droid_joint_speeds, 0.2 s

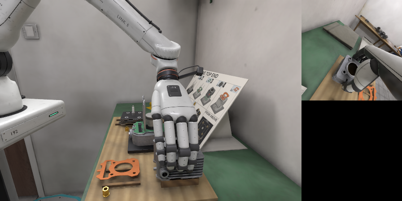R joints -10 38 93 -64 64 96, 692 -15 889, -1 0 -100, 28 -96 -1, 101, tips 22 7 177, 29 130 179, 5 130 177, -18 129 173, -39 130 154. Torso joints 548. Base. Camera 686 -410 1144, -18 94 -28, 98 18 -1

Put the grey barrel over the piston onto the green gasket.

[0.00, -0.03, 0.00, 0.01, 0.02, -0.03, 0.37, 0.000, 0.000, 0.000, 0.000, 0.000, 0.000, 0.000, 0.000, 0.000, 0.000, 0.000, 0.000, 0.000, 0.000, 0.000, 0.000, 0.000, 0.000, 0.00]
